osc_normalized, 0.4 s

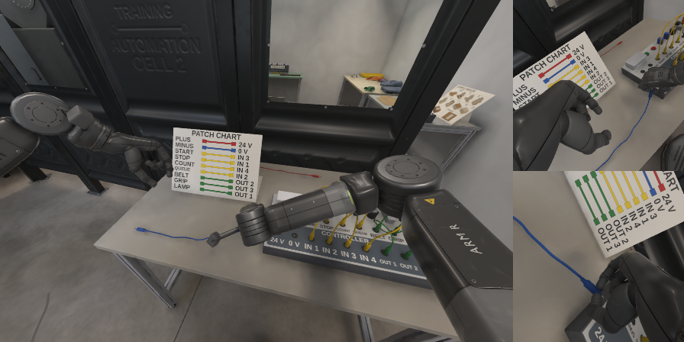R 451 11 878, 12 -20 -97, 96 29 6, 2, tips 18 33 107, 18 56 109, 6 45 63, -10 43 56, -22 42 51. L 451 252 1103, -19 -28 -94, -85 53 2, 17, tips 15 -25 124, 16 -69 125, 6 -44 74, -10 -40 66, -21 -39 60. Base. Head 0 34. Camera 105 2 1387, 80 0 -61, 0 -100 0

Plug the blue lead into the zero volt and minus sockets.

[0.146, -0.003, 0.273, 0.062, -0.170, 0.624, 1.00, 0.000, 0.000, 0.000, 0.000, 0.000, 0.000, 0.000, 0.000, 0.000, 0.000, 0.000, 0.000, 0.000, 0.000, 0.000, 0.000, 0.000, 0.000, 0.000, 0.000, 0.000, 0.65, 0.000, 0.000, 0.000, 0.000, 0.000, 0.000, 0.000, 0.000, 0.000, 0.000, 0.000, 0.000, 0.000, 0.000, 0.000, 0.000, 0.000, 0.000, 0.000, 0.000]
